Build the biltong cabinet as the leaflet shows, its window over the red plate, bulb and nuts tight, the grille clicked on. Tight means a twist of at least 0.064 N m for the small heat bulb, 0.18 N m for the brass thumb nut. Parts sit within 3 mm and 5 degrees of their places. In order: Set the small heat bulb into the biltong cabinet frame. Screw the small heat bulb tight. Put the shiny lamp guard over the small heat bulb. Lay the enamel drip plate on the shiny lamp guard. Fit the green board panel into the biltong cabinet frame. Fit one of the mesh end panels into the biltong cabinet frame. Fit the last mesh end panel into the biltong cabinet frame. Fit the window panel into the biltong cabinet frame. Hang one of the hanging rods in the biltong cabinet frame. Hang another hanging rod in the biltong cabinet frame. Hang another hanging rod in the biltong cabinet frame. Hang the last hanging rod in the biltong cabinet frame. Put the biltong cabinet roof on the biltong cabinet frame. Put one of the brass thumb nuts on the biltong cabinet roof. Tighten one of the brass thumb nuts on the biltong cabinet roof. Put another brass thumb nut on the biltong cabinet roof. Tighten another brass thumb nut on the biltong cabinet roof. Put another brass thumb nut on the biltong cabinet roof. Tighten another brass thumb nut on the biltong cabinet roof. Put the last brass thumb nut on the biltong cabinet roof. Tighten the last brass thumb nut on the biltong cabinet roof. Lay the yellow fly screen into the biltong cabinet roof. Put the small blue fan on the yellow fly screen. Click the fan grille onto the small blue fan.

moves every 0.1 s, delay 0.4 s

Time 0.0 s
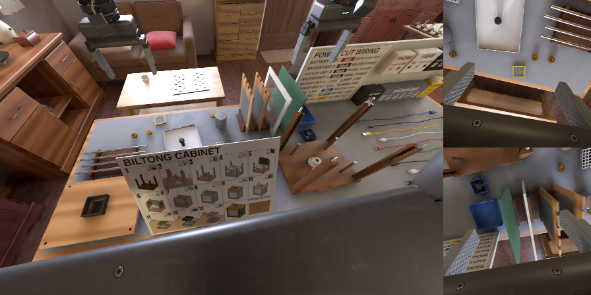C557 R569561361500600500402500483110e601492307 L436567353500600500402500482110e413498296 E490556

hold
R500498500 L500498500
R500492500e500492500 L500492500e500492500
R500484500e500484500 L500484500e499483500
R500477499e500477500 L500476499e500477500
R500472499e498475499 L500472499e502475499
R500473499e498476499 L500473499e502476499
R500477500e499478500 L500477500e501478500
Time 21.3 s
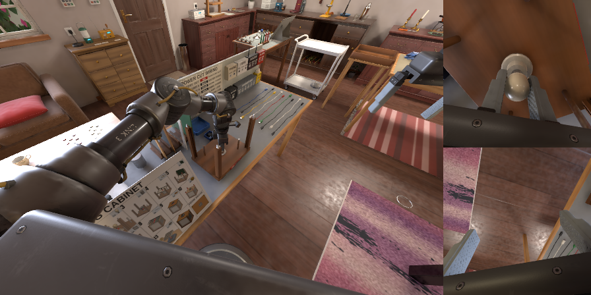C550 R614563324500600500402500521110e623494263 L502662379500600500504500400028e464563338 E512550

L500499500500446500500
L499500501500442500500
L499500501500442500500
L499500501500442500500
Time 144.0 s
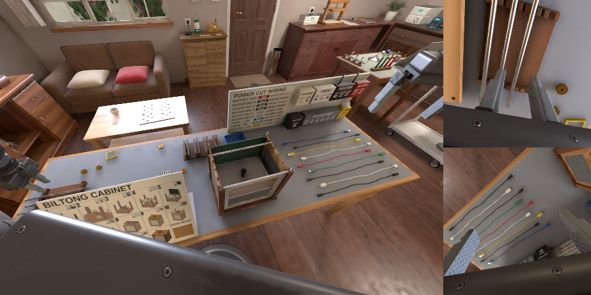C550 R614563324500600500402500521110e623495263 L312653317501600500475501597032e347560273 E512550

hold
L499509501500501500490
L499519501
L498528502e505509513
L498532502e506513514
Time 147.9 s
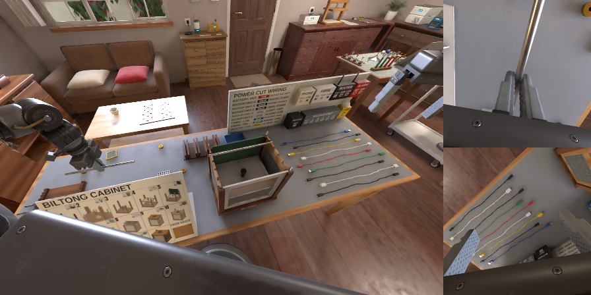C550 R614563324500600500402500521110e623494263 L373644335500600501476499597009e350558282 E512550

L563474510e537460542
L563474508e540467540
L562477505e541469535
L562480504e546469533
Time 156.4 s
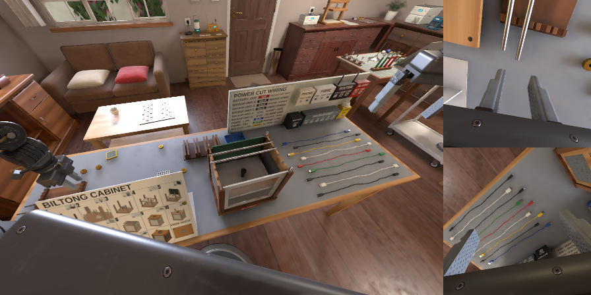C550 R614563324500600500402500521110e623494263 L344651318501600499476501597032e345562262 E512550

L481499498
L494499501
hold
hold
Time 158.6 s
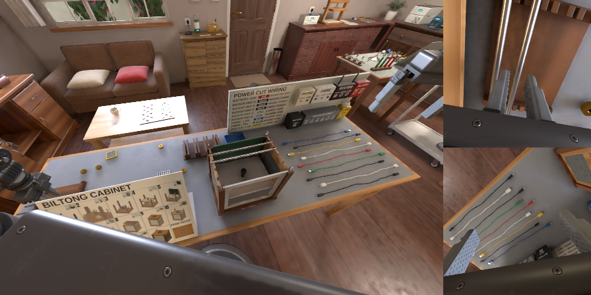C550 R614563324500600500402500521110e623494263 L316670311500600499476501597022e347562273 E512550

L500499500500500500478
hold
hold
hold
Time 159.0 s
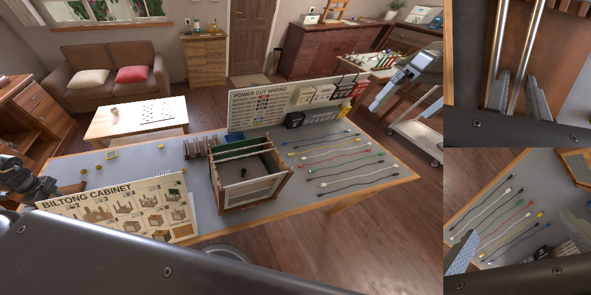C550 R614563324500600500402500521110e623494263 L316676311500600500476500597022e349564276 E512550

L500500500
hold
hold
hold
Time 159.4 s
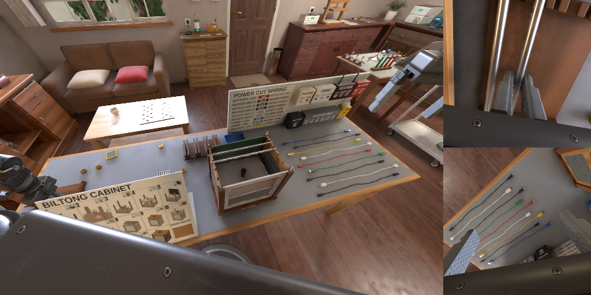C550 R614563324500600500402500521110e623494263 L316676311500600500476500597009e349564276 E512550

hold
hold
L500500499
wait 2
L499490499
L501481499
L511481502
L523485506
L539486510
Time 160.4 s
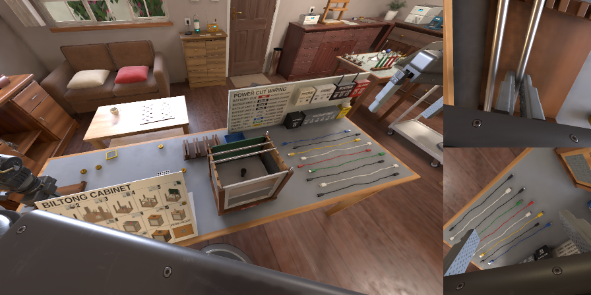C550 R614563324500600500402500521110e623494263 L316675311500600499476501597009e348564276 E512550

L552484513
L559482514
L563479515
L562478517
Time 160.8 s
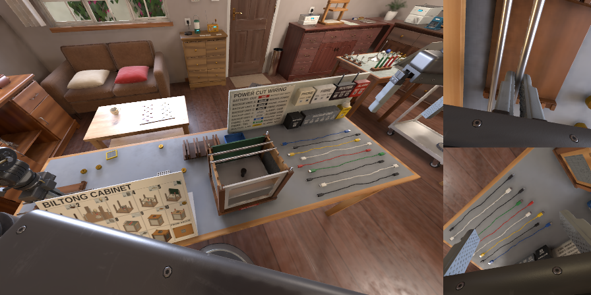C550 R614563324500600500402500521110e623494263 L322668313500600500476500597009e347561270 E512550

L561477518
L560476519
L558476517
L557476517
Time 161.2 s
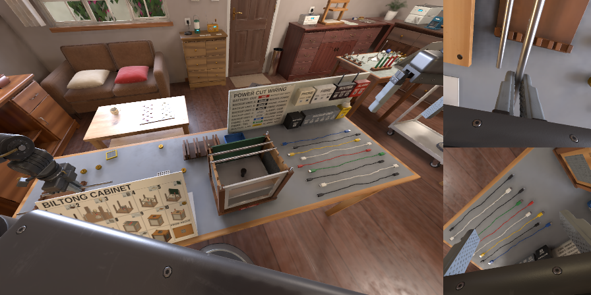C550 R614563324500600500402500521110e623494263 L346660318499600500476500597009e346560266 E512550

L556475516
L557472515500499499500
L558469514
Re500500500 L560471515e523482545
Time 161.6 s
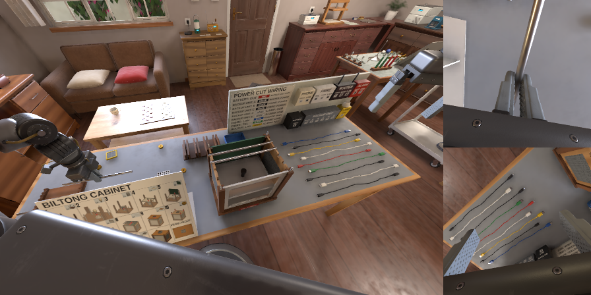C550 R614563324500600500402500521110e623494263 L371650326499600500476500597009e347559273 E512550

L562473516e532470551
L561473515e536461549
L557473512e539459542
L557472512e543461539
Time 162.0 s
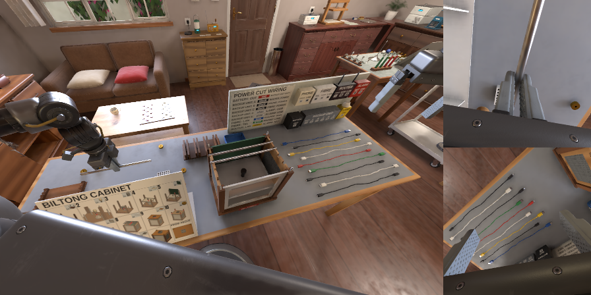C550 R614563324500600500402500521110e623494263 L394638332500600501475499597009e353556288 E512550

L557472511e546463535
L559473512e550467533
L560474511e551473529
L562474506e552476525
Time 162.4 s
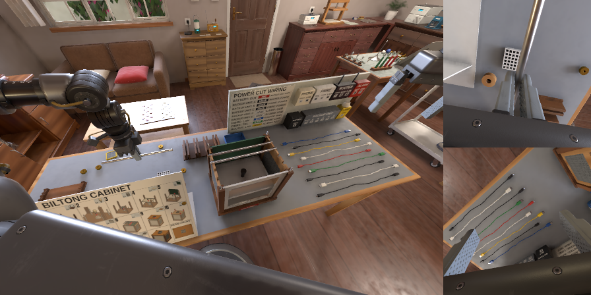C550 R614563324500600500402500521110e623494263 L419627338499600500475499597009e367542307 E512550

L563474501e554475520
L563477497e558472515
L564479495e560473511
L563484493500499500500e558482510
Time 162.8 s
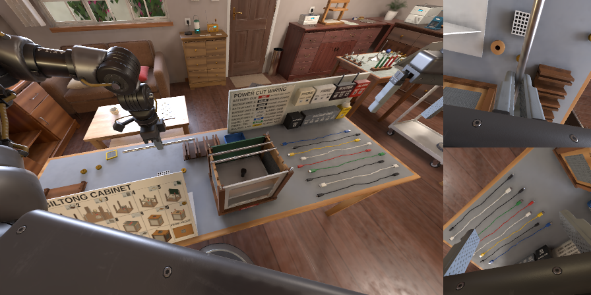C550 R614563324500600500402500521110e623494263 L444616342500600500475500597009e388528321 E512550

L562488490e556488508
L562492488e556493506
L562495486e557496503
L562499483e558499501
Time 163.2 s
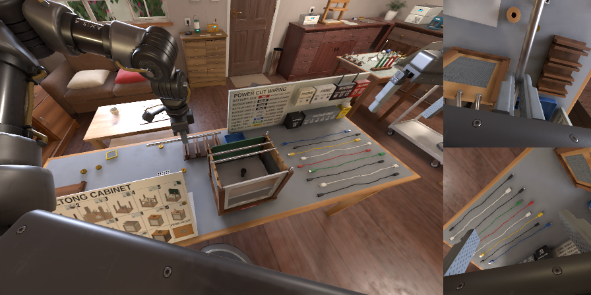C550 R614563324500600500402500521110e623494263 L470606341500600500475500597009e411516328 E512550

L560502480e557502498
L557507479e554506496
L552511479e551510495
L541512483e541510495
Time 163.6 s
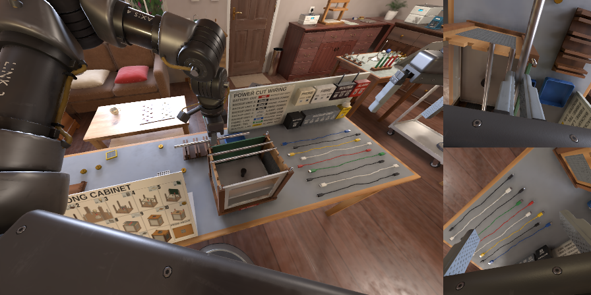C550 R614563324500600500402500521110e623494263 L497603336499600500474500597009e436513331 E512550

L530513486e530511496
L515516493e516512500
L505518497e507512503
L500512500
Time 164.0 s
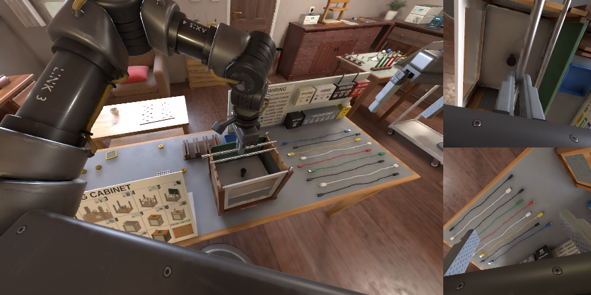C550 R614563324500600500402500521110e623494263 L520607327499600500474500597009e459515329 E512550

hold
L499500500
hold
hold
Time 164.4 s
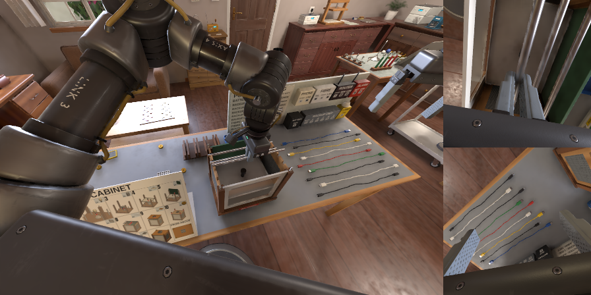C550 R614563324500600500402500521110e623494263 L526613324500600500474500597009e469520329 E512550

hold
hold
L499506498
L499513496
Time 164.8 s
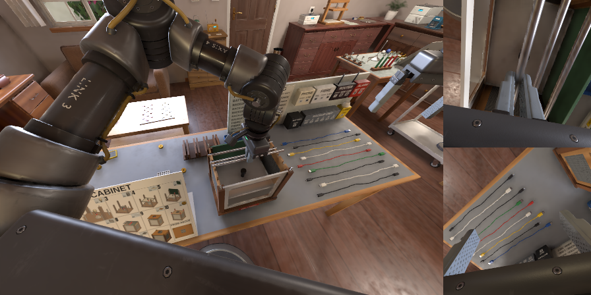C550 R614563324500600500402500521110e623494263 L525614324500600500474500597009e469521329 E512550

L499515496
L500512498
L500509499
L500507499
L500504499
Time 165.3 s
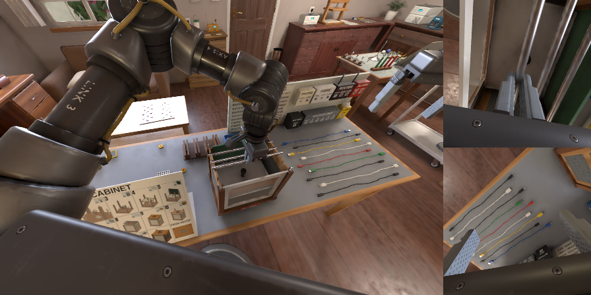C550 R614563324500600500402500521110e623494263 L525617323500600500474500597009e469522330 E512550

hold
L500500499
hold
L500500499500500500514
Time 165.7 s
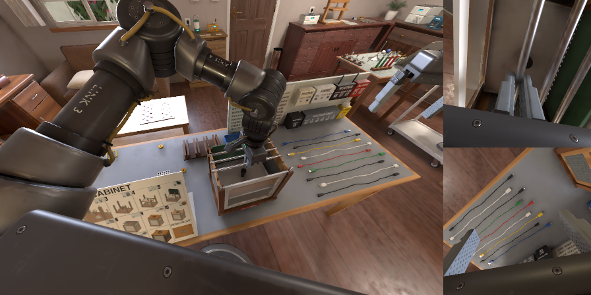C550 R614563324500600500402500521110e623494263 L525621323500600500474500597009e470525330 E512550

L500500499500500500510
hold
hold
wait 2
L500490500
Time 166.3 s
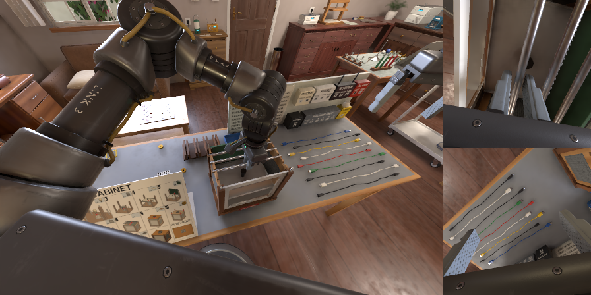C550 R614563324500600500402500521110e623494263 L525621323500600500474500597023e470526330 E512550

L499480499
L494476499
L487480500
L471485501e470485503
L455489503500500500513e456487506
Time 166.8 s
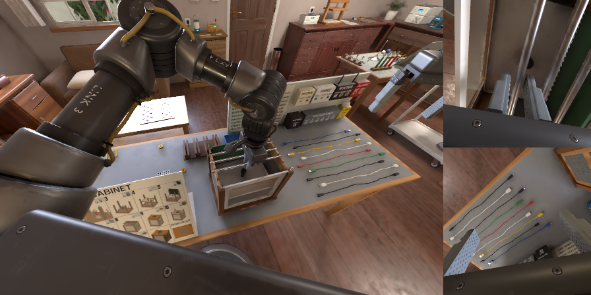C550 R614563324500600500402500521110e623494263 L525620323500600500474500597019e470525330 E512550

L443493504e445490507
L436497504e439495506
L434500504e437498503
L434502504e434501500
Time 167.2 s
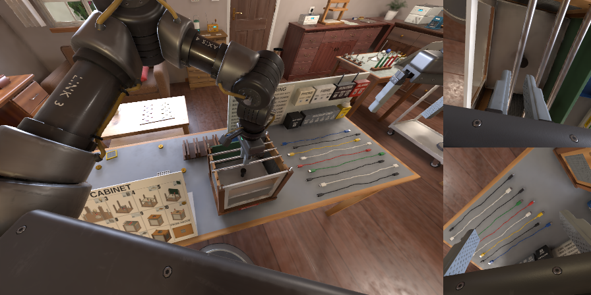C550 R614563324500600500402500521110e622494263 L519612323500600500474499597019e462519330 E512550

L435506505e435506497
L435509505499501500500e435509492
L435512504e436512488
L436514502
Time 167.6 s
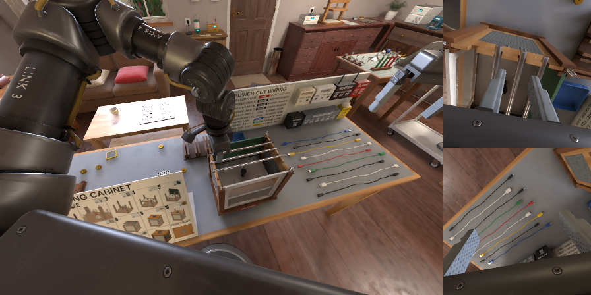C550 R614563324500600500402500521110e623494263 L494610325500600501474499597032e439516332 E512550

L437517501
L439519500500500501500
L439521501e445523474
L441522502e448524470
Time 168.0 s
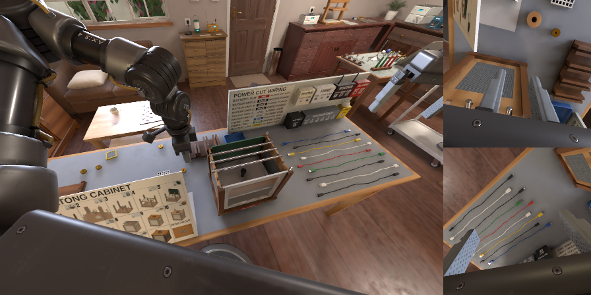C550 R614563324500600500402500521110e623494263 L467613327501600500475500597032e410519329 E512550

L442525500e450527467
L444527497e455529465
L445526495e457528461
L446525493e463528459
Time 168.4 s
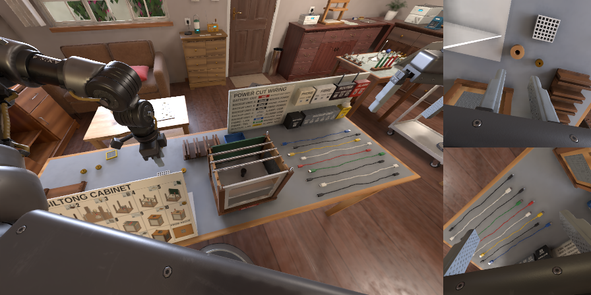C550 R614563324500600500402500521110e623494263 L441621327501600500475500597032e385529320 E512550

L446525492e467527457
L445526492e469527454
L444527491e473528453
L444526489501501501500e478526453
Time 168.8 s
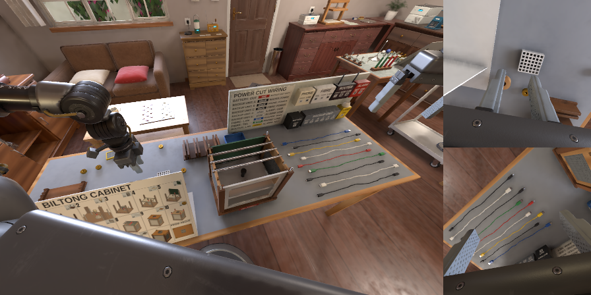C550 R614563324500600500402500521110e623494263 L418632326501600500475500597032e365541305 E512550

L440523485
L438518483e484519449
L438515482500500500500e488511455
L438513483e492504463
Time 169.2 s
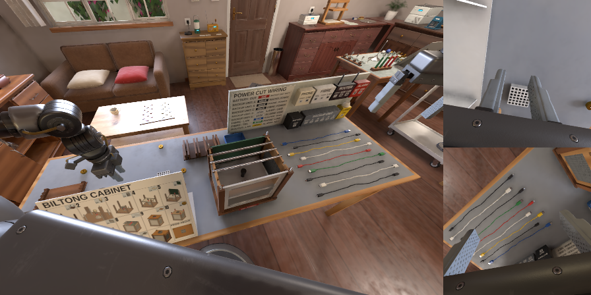C550 R614563324500600500402500521110e623494263 L395643323501600500475500597032e352553286 E512550

L439509483
L439504485
L438500485
L437498485
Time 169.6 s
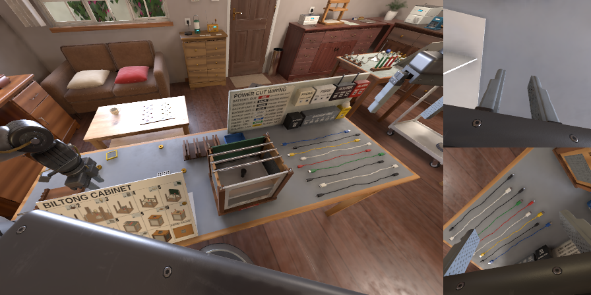C550 R614564324500600500402500521110e623495263 L369652316501600500476500597032e346561266 E512550

L440498485
L445497487
L454495490
L467494494
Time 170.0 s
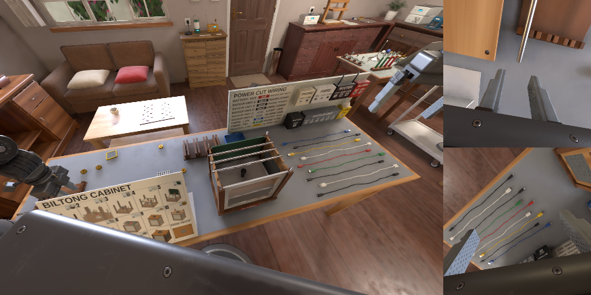C550 R614563324500600500402500521110e623494263 L343654309501600500476501597032e344561254 E512550

L483496498
hold
L500499501
hold
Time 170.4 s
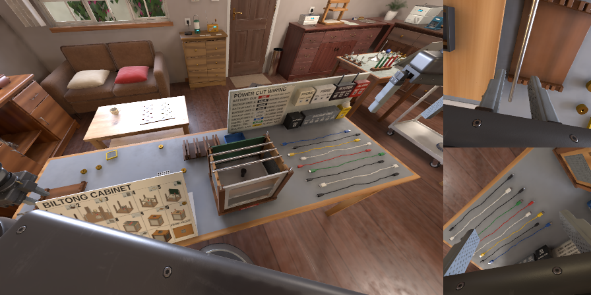C550 R614563324500600500402500521110e623494263 L320653302501600500476500597032e344560252 E512550

L500502500500500501490
L499510501
L497519502500500500500
L496527504
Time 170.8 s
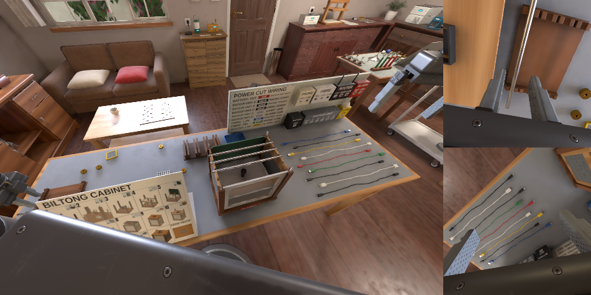C550 R614563324500600500402500521110e623494263 L316652302501600500476500597032e344559254 E512550

L496531504
L497533502
L498532500
L500527499
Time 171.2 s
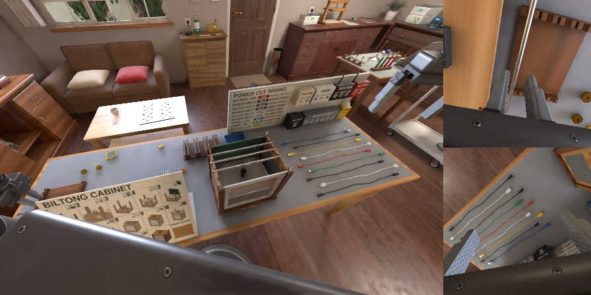C550 R614563324500600500402500521110e623494263 L315656302500600500476500597022e344560256 E512550

L501519500
L500510501
hold
hold
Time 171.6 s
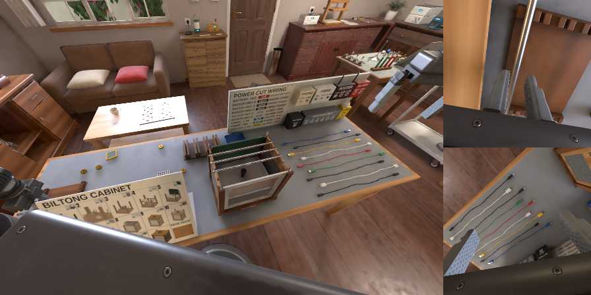C550 R614563324500600500402500521110e623494263 L314670303500600500476500597022e346561265 E512550

L500499499500500500478
hold
hold
L500500502
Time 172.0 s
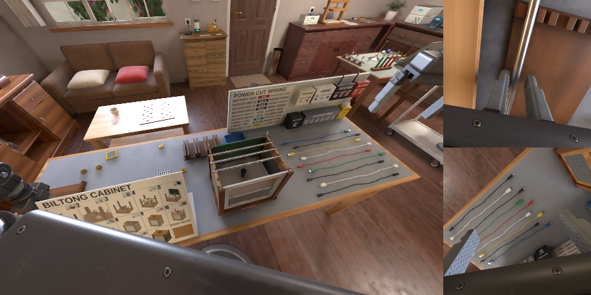C550 R614563324500600500402500521110e623494263 L314675303500600500476500597022e347562270 E512550

hold
hold
L501491501
L503483502
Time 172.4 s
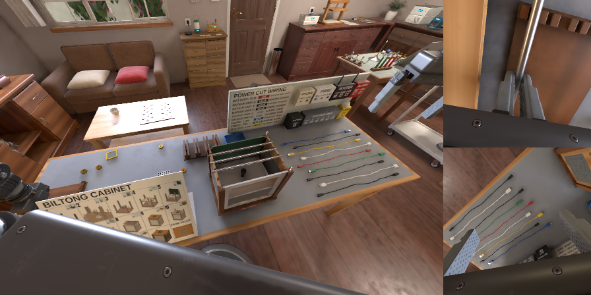C550 R614563324500600500402500521110e623494263 L314675303500600500476500597009e346562269 E512550

L510483505
L520488510500500500500
L534489518e498494497
L546488524
L553487525
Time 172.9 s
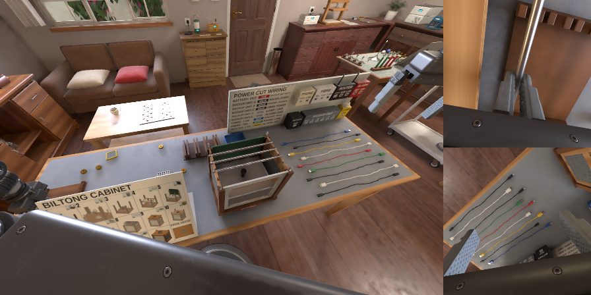C550 R614563324500600500402500521110e623494263 L314672303500600500476500597009e346562266 E512550

L555485524
L557483523
L556481523
L556477522
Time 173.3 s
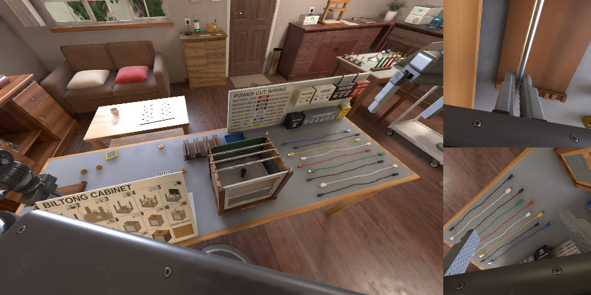C550 R614563324500600500402500521110e623495263 L327667310500600500476500597009e345560264 E512550

L555474520
L556473519
L557473517
L558472515
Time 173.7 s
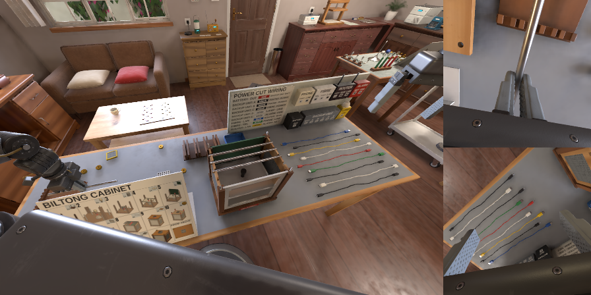C550 R614563324500600500402500521110e623495263 L351660320499600500476500597009e346559268 E512550

Re500501500 L558471511e514492534
L558469508e517488536
L557468506e520479537
L556469503e524469539
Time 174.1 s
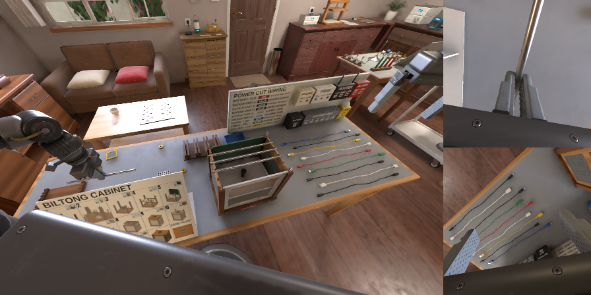C550 R614563324500600500402500521110e623495263 L374649328499600501476499597009e349559278 E512550

L556468503e528460539
L557468501499499500500e533458539
L557468499e538456536
L556469497e539458531
